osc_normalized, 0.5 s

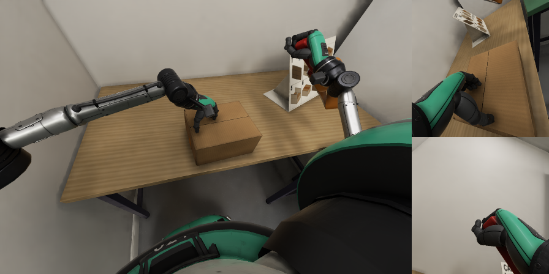R 506 -512 1133, 92 15 -37, 39 -15 91, 0, tips 37 65 101, 20 36 74, 5 34 73, -9 33 69, -23 37 54. L 436 -180 938, 0 0 -100, -41 91 0, 76, tips 18 -1 124, 20 -93 125, 3 -91 124, -12 -94 122, -28 -96 107. Base. Camera 108 -30 1324, 55 -26 -80, -39 -92 3

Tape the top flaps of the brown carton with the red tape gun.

[-0.030, 0.093, 0.271, 0.342, -0.300, -0.308, 1.00, 0.000, 0.000, 0.000, -0.007, -0.003, -0.006, 0.000, 0.000, 0.000, -0.006, 0.002, 0.001, 0.000, 0.000, 0.000, 0.000, 0.000, 0.000, 0.000, 0.000, 0.000, -0.62, 0.000, 0.000, 0.000, 0.000, 0.000, 0.000, 0.000, 0.000, 0.000, 0.000, 0.000, 0.000, 0.000, 0.000, 0.000, 0.000, 0.000, 0.000]
